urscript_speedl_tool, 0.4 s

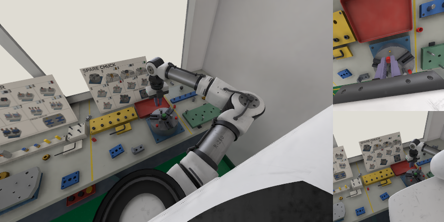R -48 458 462, 0 100 0, 90 0 44, 12. Base. Head -26 49. Camera 1451, 0 75 66, 100 0 0

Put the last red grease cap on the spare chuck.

speedl(in_tool([0.003, 0.009, 0.068, 0.00, 0.00, 0.00]), a=5)
rq_move(254)
set_base([0.000, 0.000, 0.000])
set_head([0.00, 0.00])
